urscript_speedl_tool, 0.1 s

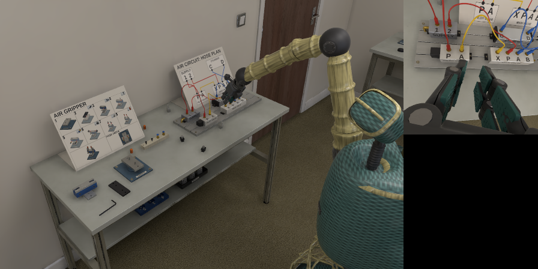R 141 1004 1778, -29 82 50, 87 0 50, 24. Base. Camera 2029, 0 57 82, 100 0 0

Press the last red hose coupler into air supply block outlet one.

speedl(in_tool([-0.006, 0.002, 0.001, 0.00, 0.00, 0.00]), a=5)
rq_move(199)
set_base([0.000, 0.000, 0.00])
